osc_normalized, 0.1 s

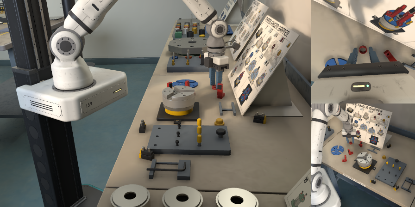R 471 372 22, 0 0 -100, 84 -54 0, 34. Base. Camera 981 -771 468, -53 75 -39, 83 56 -5

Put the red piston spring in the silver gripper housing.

[0.000, 0.000, 0.000, 0.000, 0.000, 0.000, 0.63, 0.000, 0.000, 0.000]
